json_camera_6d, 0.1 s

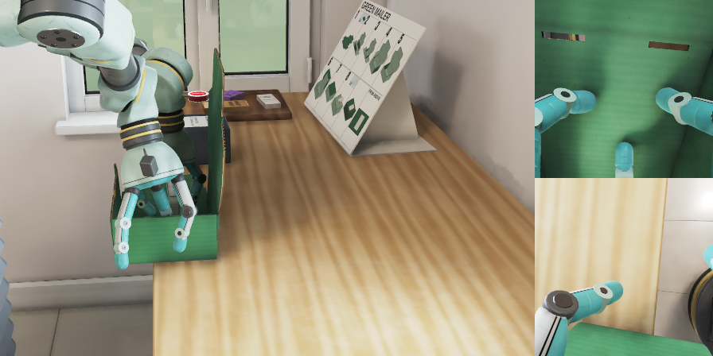R -139 96 1253, 27 96 1, -88 24 40, 106, tips 0 -10 147, 70 43 147, -82 39 143. L -165 58 1472, 1 94 34, 74 -24 63, 60, tips 0 40 146, 31 -18 145, -33 -19 145. Base. Camera 1355, 0 -94 -34
{"right": {"position": [-0.139, 0.096, 1.253], "rotation": [-0.385, 0.114, -0.916, -0.883, 0.243, 0.401], "gripper": 0.106, "thumb": [0.000, -0.010, 0.147], "index": [0.070, 0.043, 0.147], "middle": [-0.082, 0.039, 0.143]}, "left": {"position": [-0.165, 0.058, 1.472], "rotation": [-0.672, -0.244, 0.699, 0.740, -0.239, 0.628], "gripper": 0.060, "thumb": [0.000, 0.040, 0.146], "index": [0.031, -0.018, 0.145], "middle": [-0.033, -0.019, 0.145]}, "base": [0.000, 0.000, 0.000]}

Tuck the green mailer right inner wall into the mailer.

{"right": {"position": [-0.138, 0.097, 1.248], "rotation": [-0.385, 0.093, -0.918, -0.882, 0.255, 0.396], "gripper": 0.091, "thumb": [0.000, -0.010, 0.146], "index": [0.070, 0.043, 0.147], "middle": [-0.065, 0.031, 0.151]}, "left": {"position": [-0.167, 0.067, 1.478], "rotation": [-0.675, -0.255, 0.693, 0.738, -0.234, 0.633], "gripper": 0.071, "thumb": [0.000, 0.043, 0.146], "index": [0.037, -0.022, 0.146], "middle": [-0.037, -0.021, 0.146]}, "base": [0.000, 0.000, 0.000]}
